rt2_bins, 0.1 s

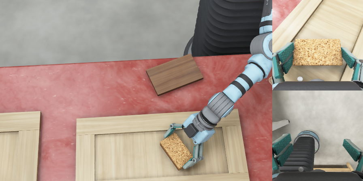R 552 -212 1026, 0 0 -100, 0 -100 0, 120. L 394 726 942, 54 32 -78, 50 -86 -1, 109. Camera 518 1169 2298, 0 -44 -90, -100 5 -2

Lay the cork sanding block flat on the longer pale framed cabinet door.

0 128 128 128 128 128 128 0 128 128 128 128 128 128 43
